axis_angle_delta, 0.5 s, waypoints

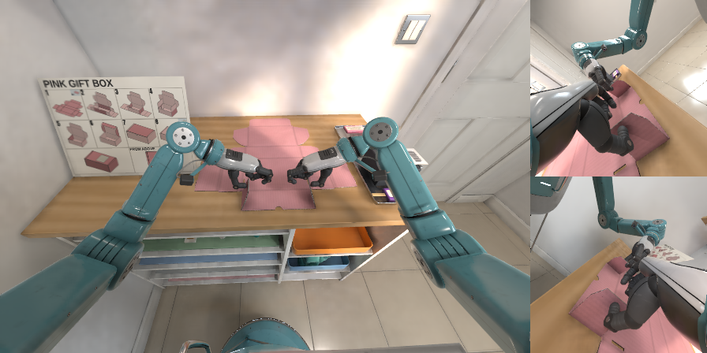R 485 -125 57, 0 27 -96, 0 96 27, 26, tips 15 20 105, 16 78 108, 6 43 74. L 487 13 58, 0 -27 -96, 0 96 -27, 26, tips 15 -20 105, 16 -78 108, 6 -44 74. Base. Camera 166 -3 452, 67 -3 -74, -4 -100 0

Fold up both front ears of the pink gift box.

right position: 0.1 2.4 -2.5; rotation: 1.00 0.01 0.00 20.3; gripper: 3.1; thumb: 0.1 -0.6 0.2; index: 0.0 0.0 0.0; middle: 0.0 0.0 0.0
left position: 0.0 -2.4 -2.5; rotation: -1.00 -0.01 0.01 20.5; gripper: 3.1; thumb: 0.1 0.6 0.1; index: 0.0 0.0 0.0; middle: 0.0 0.0 0.0
base: 0.0 0.0 0.0
